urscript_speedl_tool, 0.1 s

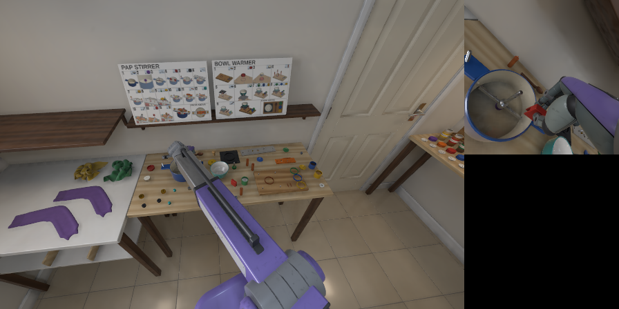R -259 765 760, 16 99 6, -9 -5 100, 9, tips 15 35 121, 24 59 122, 7 60 122, -8 28 64, -17 31 56. Base. Camera 892, 0 69 73, 100 0 0

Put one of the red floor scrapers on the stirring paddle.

speedl(in_tool([0.013, 0.024, -0.007, -0.05, -0.02, -0.03]), a=5)
rq_move(255)
set_thumb([0.000, 0.000, 0.000])
set_index([0.000, 0.000, 0.000])
set_middle([0.000, 0.000, 0.000])
set_ring([0.000, 0.000, 0.000])
set_little([0.000, 0.000, 0.000])
set_base([0.000, 0.000, 0.00])
